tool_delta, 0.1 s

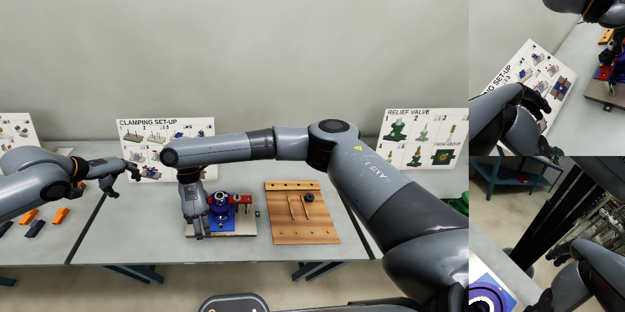R -102 528 236, 1 100 1, 18 0 -98, 95, tips 29 -5 123, 29 106 123, 6 107 124, -13 40 67. L -348 464 308, 0 100 0, -47 0 -88, 57, tips 17 -10 124, 27 -84 125, 6 -84 125, -13 -40 67. Base. Head -4 47. Camera 688, 0 73 68, 100 0 0

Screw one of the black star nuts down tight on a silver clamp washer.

R483486501500500497501t485499499i500500500m500500500r500500500 L497502501500500499499t500501500i500500500m500499500r500500500 B500500502 E500500
